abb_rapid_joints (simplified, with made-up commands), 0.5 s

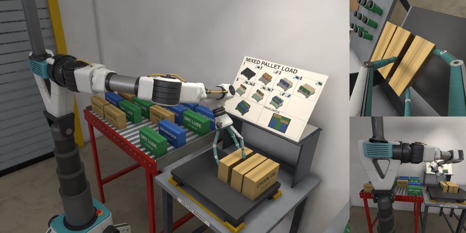R joints 93 76 -110 75 -119 80 105, 456 -719 926, -8 -55 -83, 12 82 -56, 133, tips 0 -42 203, 76 45 199, -76 44 200. Torso joints 423. Base. Camera -514 -1198 1674, 67 59 -46, 66 -75 0
MoveAbsJ [93.4,75.9,-110.3,75.3,-119.2,79.9,105.0], v10, fine, tool0;
g_MoveTo 132.7;
Set_thumb [0.0,-42.4,203.2];
Set_index [75.8,44.6,199.5];
Set_middle [-75.9,44.2,199.5];
Set_torso [423.5];
Set_base [0.0,0.0,0.0];

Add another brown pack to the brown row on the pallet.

MoveAbsJ [95.0,75.8,-112.5,74.0,-118.6,78.8,104.1], v30, fine, tool0;
g_MoveTo 129.8;
Set_thumb [0.0,-42.9,203.3];
Set_index [74.9,41.0,199.9];
Set_middle [-74.9,42.1,199.6];
Set_torso [424.7];
Set_base [0.0,-0.1,0.0];
